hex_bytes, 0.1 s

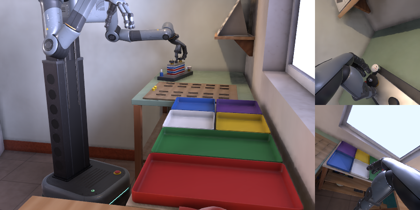R -154 37 1276, 0 100 0, 88 0 -47, 96, tips 17 -13 122, 29 106 123, 6 107 125, -18 107 121. L 155 276 2101, 0 100 0, -77 0 -63, 39, tips 17 -18 124, 26 -73 125, 6 -73 124, -13 -41 65. Base. Camera 1198, 0 28 96, 100 0 0

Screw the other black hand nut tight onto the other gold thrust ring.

8057FF7FF8008008000008008008008008008008008008008008008007F0791801800800800B85800800800800800800800800800800800800800800800
